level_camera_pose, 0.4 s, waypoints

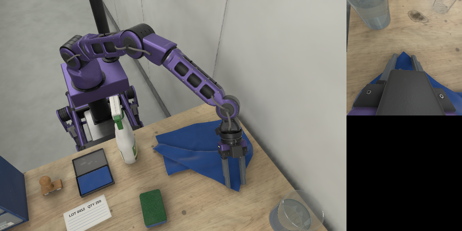R 198 732 288, 14 74 -65, -98 0 -21, 40. Camera 751, 0 80 60, 100 0 0
R549683322514574435402500479040

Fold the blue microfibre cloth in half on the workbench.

R550686322514574435402500479040
